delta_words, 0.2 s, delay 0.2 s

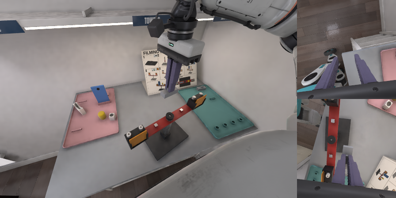R 81 234 296, 1 100 0, -51 0 86, 7. L -405 303 -16, 0 100 0, -25 0 97, 45. Base. Head -25 45. Camera 1359, 0 71 71, 100 0 0

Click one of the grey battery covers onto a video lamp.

R left 49 near 54 ccw 1 close 7 L right 0 B500500500
